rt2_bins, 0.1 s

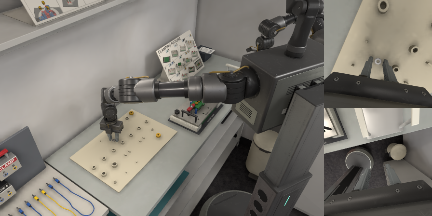R 427 -252 201, 0 0 -100, 50 -87 0, 44. L 460 643 20, 0 0 -100, -65 -76 0, 29. Base. Camera -552 832 1043, 70 -33 -63, -43 -90 0

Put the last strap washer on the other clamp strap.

0 128 128 128 128 128 128 153 128 128 128 128 128 128 255 128 128 128
